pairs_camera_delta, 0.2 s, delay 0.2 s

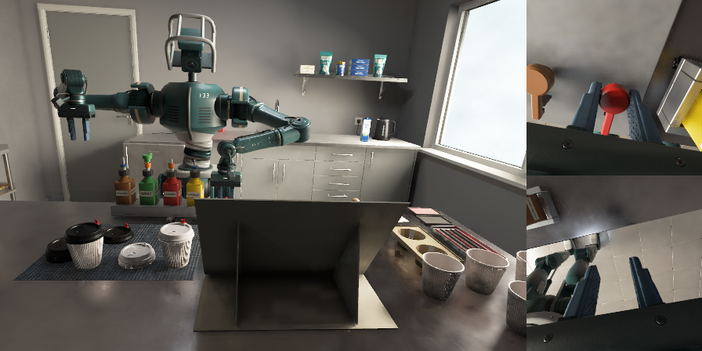R -684 -143 1142, -5 96 27, -100 -3 -8, 36. L -143 106 1172, -5 96 27, -100 -2 -8, 31. Base. Camera 467, 5 -96 -27

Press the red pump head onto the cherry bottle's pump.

R: position x=+0 y=+0 z=+0 | L: position x=+2 y=-35 z=-10 grip=-31 | base forward=+0 left=+0 turn_left=+0.0
